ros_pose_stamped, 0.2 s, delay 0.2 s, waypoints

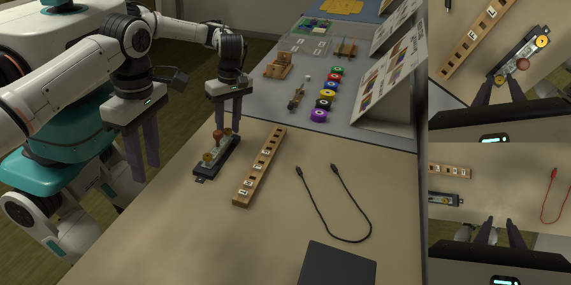R 355 -189 188, 0 0 -100, -7 -100 -1, 39. L 392 197 51, -1 0 -100, -65 -76 0, 41. Base. Camera 664 -628 613, -29 77 -57, 93 36 0
right_pose: {position: {x: 0.3553, y: -0.1887, z: 0.1882}, orientation: {x: -0.999, y: 0.037, z: -0.001, w: 0.002}}
right_gripper: {position: 0.0392}
left_pose: {position: {x: 0.3922, y: 0.1972, z: 0.0507}, orientation: {x: -0.939, y: 0.345, z: 0.005, w: 0.001}}
left_gripper: {position: 0.0413}
base: {forward: 0.0000, left: 0.0000, turn_left: 0.000}

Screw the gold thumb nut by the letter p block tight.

right_pose: {position: {x: 0.3562, y: -0.1881, z: 0.1875}, orientation: {x: -0.999, y: 0.037, z: -0.001, w: 0.002}}
left_pose: {position: {x: 0.3922, y: 0.1974, z: 0.0510}, orientation: {x: -0.955, y: 0.295, z: 0.005, w: 0.000}}
base: {forward: 0.0003, left: -0.0001, turn_left: 0.000}
